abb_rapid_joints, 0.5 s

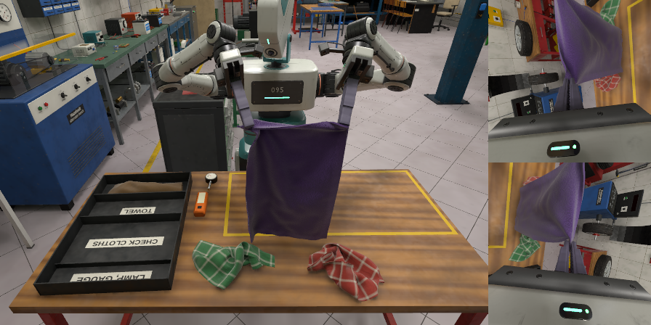R joints 114 31 -75 80 -99 78 -46, 642 -112 1232, 71 26 -66, 68 1 73, 5. L joints 111 31 -71 81 -102 80 -45, 639 116 1232, 71 -26 -65, -68 0 -73, 3. Torso joints 308. Base. Camera 1299 -106 1535, -85 -2 -53, -1 100 -2
T_ROB_R: MoveAbsJ [113.7,30.9,-74.7,79.6,-99.3,78.0,-45.5], vmax, fine, tool0;
T_ROB_R: g_MoveTo 4.7;
T_ROB_L: MoveAbsJ [111.4,31.1,-70.9,80.6,-101.7,80.4,-44.9], vmax, fine, tool0;
T_ROB_L: g_MoveTo 2.9;
Set_torso [308.0];
Set_base [0.0,0.0,0.0];

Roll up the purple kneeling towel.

T_ROB_R: MoveAbsJ [111.6,33.0,-75.2,84.5,-98.5,78.8,-42.4], vmax, fine, tool0;
T_ROB_R: g_MoveTo 0.0;
T_ROB_L: MoveAbsJ [109.5,33.3,-71.4,86.1,-100.9,81.9,-41.4], vmax, fine, tool0;
T_ROB_L: g_MoveTo 0.5;
